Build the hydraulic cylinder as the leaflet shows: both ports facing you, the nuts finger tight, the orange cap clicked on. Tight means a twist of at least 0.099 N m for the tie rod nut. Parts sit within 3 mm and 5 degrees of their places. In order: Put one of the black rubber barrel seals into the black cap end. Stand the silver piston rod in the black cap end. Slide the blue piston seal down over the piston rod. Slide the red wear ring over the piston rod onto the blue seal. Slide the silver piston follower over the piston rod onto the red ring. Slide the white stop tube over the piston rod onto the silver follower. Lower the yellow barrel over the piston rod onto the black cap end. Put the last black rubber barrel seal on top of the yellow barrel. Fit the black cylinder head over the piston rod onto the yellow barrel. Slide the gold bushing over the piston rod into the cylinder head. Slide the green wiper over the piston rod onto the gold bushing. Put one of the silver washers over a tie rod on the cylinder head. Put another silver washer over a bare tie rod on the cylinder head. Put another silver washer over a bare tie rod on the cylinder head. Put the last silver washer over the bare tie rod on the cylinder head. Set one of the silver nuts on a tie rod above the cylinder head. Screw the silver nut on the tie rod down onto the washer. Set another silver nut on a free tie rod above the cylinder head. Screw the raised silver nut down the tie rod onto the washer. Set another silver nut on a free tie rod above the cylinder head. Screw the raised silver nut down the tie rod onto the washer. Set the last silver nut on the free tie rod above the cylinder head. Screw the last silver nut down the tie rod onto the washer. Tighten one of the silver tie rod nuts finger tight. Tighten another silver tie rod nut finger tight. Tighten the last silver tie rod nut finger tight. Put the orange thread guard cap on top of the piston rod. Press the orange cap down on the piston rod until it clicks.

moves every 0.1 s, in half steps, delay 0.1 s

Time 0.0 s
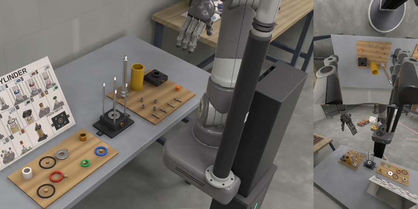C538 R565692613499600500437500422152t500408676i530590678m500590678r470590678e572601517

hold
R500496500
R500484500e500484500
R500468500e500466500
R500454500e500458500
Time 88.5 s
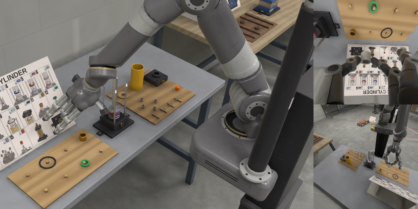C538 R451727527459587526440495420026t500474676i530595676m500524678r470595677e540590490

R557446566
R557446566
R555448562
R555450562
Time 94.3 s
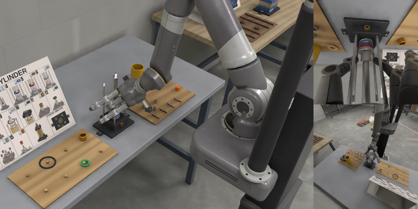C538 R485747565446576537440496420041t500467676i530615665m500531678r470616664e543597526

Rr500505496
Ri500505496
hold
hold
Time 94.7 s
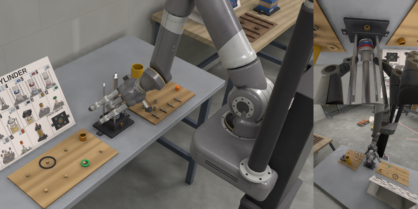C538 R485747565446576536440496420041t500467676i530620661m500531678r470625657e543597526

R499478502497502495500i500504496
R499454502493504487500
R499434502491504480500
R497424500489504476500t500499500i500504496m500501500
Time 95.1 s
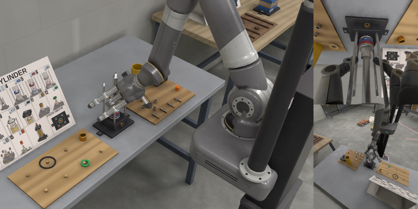C538 R485742565450579535439497421041t500466676i530622660m500531678r470625657e546593521

R496414499488502480500
R497406500490500484500t500498500m500502500
R500400503493502489500t500498500
R499396502
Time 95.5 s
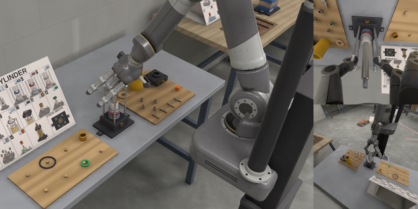C538 R485723565463588529438500422043t500466676i530621660m500532678r470625657e558583508

R501398506t500497500m500503500
R504400514497500497500t500498500m500502500
R511422540495500493500t500495500m500505500
R519456569490500490500t500498500m500501500
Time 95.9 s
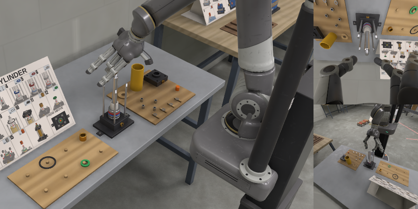C538 R486701566465589528437500422048t500463676i530621660m500535678r470625657e572578500

R522496587487500487500t500495500m500504500
R523528593487500487500t500498500m500501500
R524544591487500487500t500495500m500505500e437530562
R525546590490500487500t500499500m500502500
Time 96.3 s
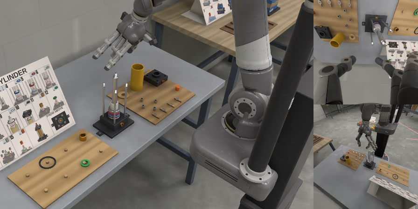C538 R490698583473594520438498422055t500459676i530621660m500538678r470625657e566581508

R525546587490500487500t500495500m500505500
R528548587489500488500t500498500m500501500
R526550588489500488500t500495500m500504500
R526550588489500488500t500498500m500501500
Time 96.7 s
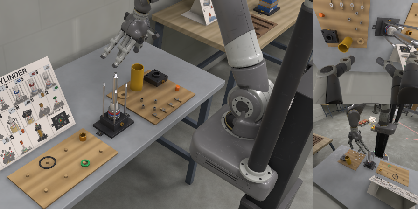C538 R496709603483598511438497422062t500456676i530621660m500542678r470625657e554590524

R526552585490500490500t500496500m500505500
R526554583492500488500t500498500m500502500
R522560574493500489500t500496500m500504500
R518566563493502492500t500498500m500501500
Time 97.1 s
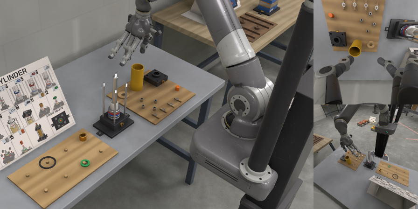C538 R503720622492600502438496422068t500453676i530621660m500545678r470625657e546605543

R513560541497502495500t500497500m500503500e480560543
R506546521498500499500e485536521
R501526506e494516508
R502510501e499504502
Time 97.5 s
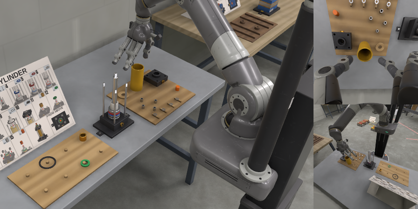C538 R505734631497600497437495422073t500450676i530621660m500548678r470625657e542619553

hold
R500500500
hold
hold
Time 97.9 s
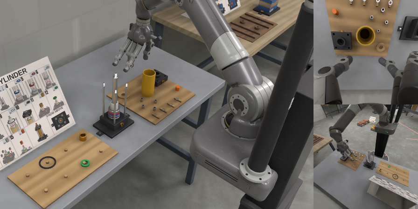C538 R506735632496600498437496422075t500450676i530621660m500548678r470625657e542619554

hold
R514500489
R529500477
R542498467
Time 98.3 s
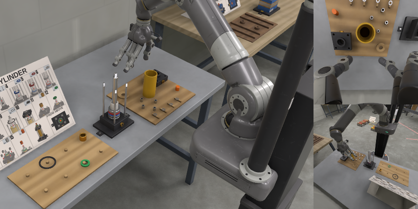C538 R507735631496600497437496422075t500450676i530621660m500548678r470625657e543618553

R549498462
R542498467
R529500477
R514500489
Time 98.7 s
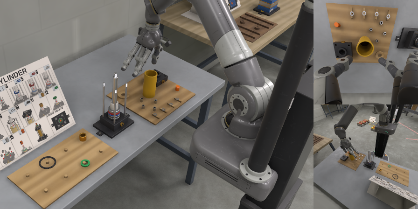C538 R516735623496600498437496422075t500450676i530621660m500548678r470625657e547610549

R505500494
hold
hold
hold
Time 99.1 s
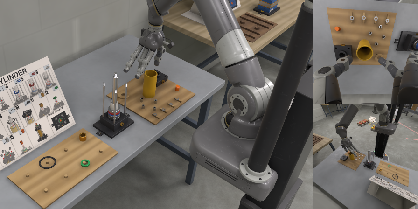C538 R518735622496600498437496422075t500450676i530621660m500548678r470625657e548608548

hold
hold
R508508496
R515520491
R511532493
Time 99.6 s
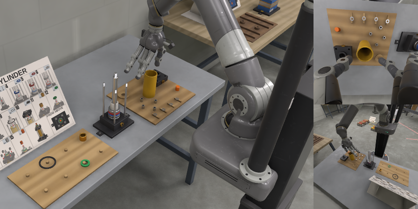C538 R520736621496600498437496422075t500450676i530621660m500548678r470625657e549608548

R503540497
R500536500
R500524500
R500510500
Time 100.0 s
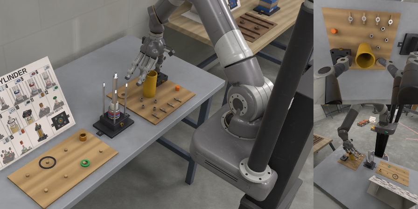C538 R520744620496600497437496422075t500450676i530621660m500548678r470625657e548611550

hold
hold
Rt500504500i500503497m500496500
Rt500505500m500495500
Rt500505500m500495500
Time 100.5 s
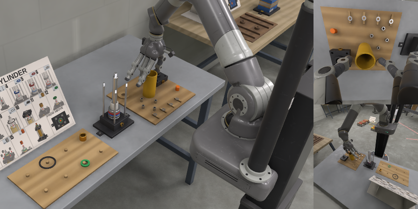C538 R520745620496600498437496422072t500451676i530621660m500547678r470625657e548612551

Rt500505500m500495500
Rt500505500m500495500
Rt500505500m500495500
Rt500505500m500495500
Rt500500499m500495500
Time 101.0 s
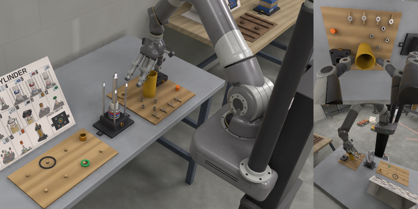C538 R520745620496600498437496422059t500457676i530620661m500540678r470625657e548612551

Rt500499500m500495500
Rt500507499m500491498r500499501
Rt500521496i500501499m500473492r500494505
Rt500532490i500497503m500457482r500493506
Rt500534489i500494505m500453480r500492506
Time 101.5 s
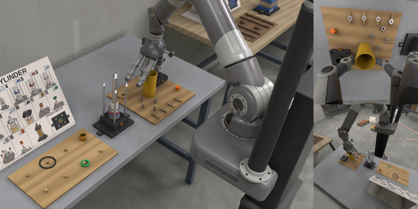C538 R520745620496600498437496422053t500460676i530619662m500536678r470621660e548612551

Rt500534488i500493505m500452479r500492506
Rt500534489i500493505r500492506
Ri500495504r500492505
Ri500493504r500492505
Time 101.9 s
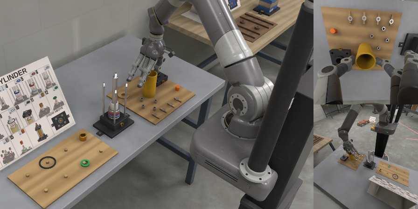C538 R520745620496600498437496422051t500461675i530611668m500536678r470612667e548612551

Rr500492505
Ri500496503r500492505
Ri500494503r500492505
R498496499i500496502r500494503
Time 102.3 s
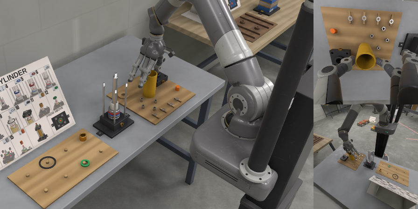C538 R520745620496600498437496422051t500461675i530606671m500536678r470602673e548612551

Ri500502498r500497501
hold
Rr500498501
hold
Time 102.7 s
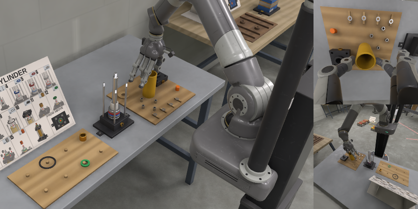C538 R520745620496600498437496422051t500461675i530601675m500536678r470597675e548612551

R500486500
R502470501
R503446500
R501418498
R495404491e509460461
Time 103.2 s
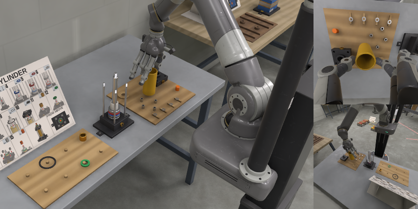C538 R520739620496600498437496422051t500461675i530601674m500536678r470595676e549609549

R484404475
R473410457
R464416445
R459422439
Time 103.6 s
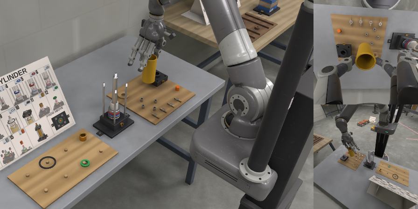C538 R517719615496600498437496422051t500461675i530601674m500536678r470595676e552599538

R456428436
R456432434498500499500
R456430434
R454430432
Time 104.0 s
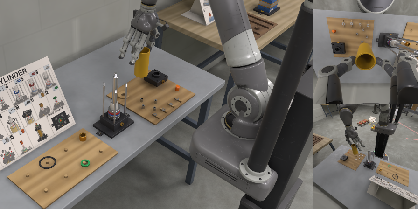C538 R508704602496600498437496422051t500461675i530601674m500536678r470595676e554591526

R454430432
R454430430
R456430431
R456432431
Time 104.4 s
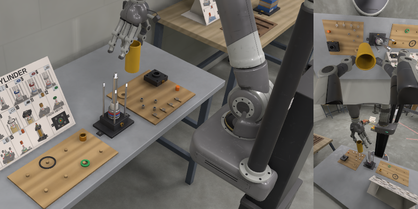C538 R498689586496600498437496422051t500461675i530601674m500536678r470595676e558585516

R456438431
R456468434
R458516440
R471560459e472508493
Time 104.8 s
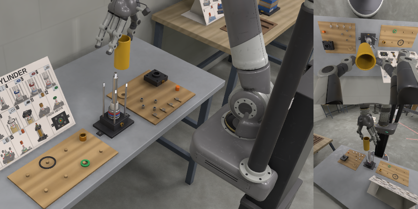C538 R488678571496600498437496422051t500461675i530601674m500536678r470595676e560583509

R487586482e468512502
R498596496
R502598501
R500596500
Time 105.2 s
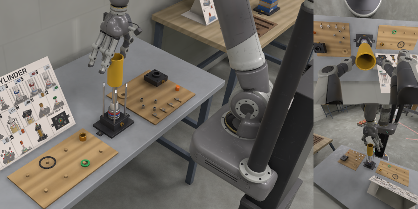C538 R484696565497600498437496422051t500461675i530601674m500536678r470595676e554585509

R500592500
R503576503
R506552502
R503528500
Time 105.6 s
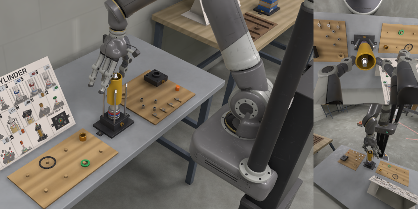C538 R483717565497600497437496422051t500461675i530601674m500536678r470595676e546591514

R501512498
hold
R502496501
hold
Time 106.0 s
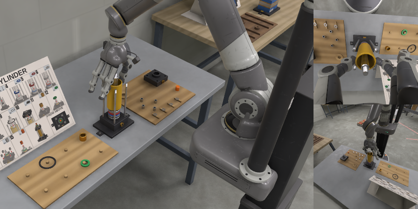C538 R484722565497600497437496422051t500461675i530601674m500536678r470595676e544592516

hold
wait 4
R502496501
hold
hold
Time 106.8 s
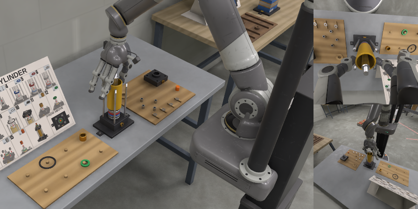C538 R484722566497600498437496422051t500461675i530601674m500536678r470595676e544592516

hold
R504500498
R506506499502500501500
R503508500
R501508498
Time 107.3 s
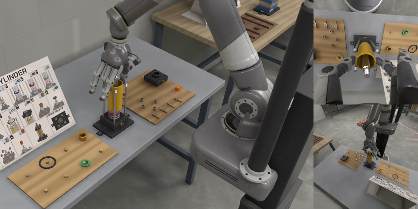C538 R484723566496600498437496422051t500461675i530601674m500536678r470595676e544592516

R501508498
R502510501
R502514501
R502518501
